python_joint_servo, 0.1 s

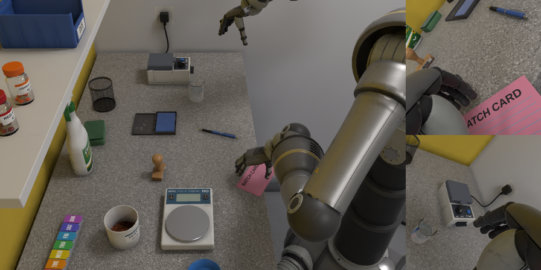R joints 94 15 -99 87 -122 74 -100, 596 44 273, 0 0 -100, 100 0 0, 81, tips 13 -10 103, 18 89 104, 3 89 105, -11 90 102, -24 88 86. L joints -13 58 -36 133 -4 -74 83, 311 256 27, -1 -1 -100, -94 -35 1, 60, tips 13 -3 105, 18 -76 105, 4 -75 105, -10 -76 102, -23 -76 91. Torso joints 394. Camera -151 940 863, 53 -54 -65, -71 -70 0
right.servo_j([1.645, 0.254, -1.722, 1.526, -2.130, 1.283, -1.743])
right.gripper.move(0.081)
right.move_thumb(0.013, -0.010, 0.103)
right.move_index(0.018, 0.089, 0.104)
right.move_middle(0.003, 0.089, 0.105)
right.move_ring(-0.011, 0.090, 0.102)
right.move_little(-0.024, 0.088, 0.086)
left.servo_j([-0.236, 1.014, -0.627, 2.313, -0.070, -1.295, 1.448])
left.gripper.move(0.060)
left.move_thumb(0.013, -0.003, 0.105)
left.move_index(0.018, -0.076, 0.105)
left.move_middle(0.004, -0.075, 0.105)
left.move_ring(-0.010, -0.076, 0.102)
left.move_little(-0.023, -0.076, 0.091)
torso.move(0.394)

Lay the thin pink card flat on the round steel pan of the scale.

right.servo_j([1.646, 0.255, -1.722, 1.531, -2.131, 1.285, -1.741])
left.servo_j([-0.300, 0.994, -0.651, 2.323, -0.228, -1.282, 1.494])
left.gripper.move(0.051)
left.move_thumb(0.013, -0.008, 0.105)
left.move_index(0.018, -0.070, 0.105)
left.move_middle(0.004, -0.070, 0.105)
left.move_ring(-0.010, -0.070, 0.102)
left.move_little(-0.023, -0.071, 0.091)
